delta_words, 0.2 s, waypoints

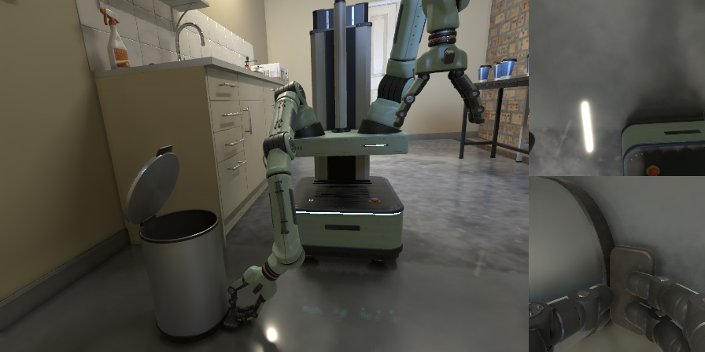R -139 639 804, -65 75 11, 72 66 -23, 9, tips 0 -14 177, 15 16 179, -15 18 180. L 451 62 759, 0 100 0, -97 0 25, 152, tips 0 92 177, 15 -91 178, -15 -91 178. Camera 686, -2 24 97, 100 7 0

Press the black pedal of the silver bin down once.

R right 1 down 3 away 1 tipaway 0 open 5t500500500i500515504m500495498 L right 0
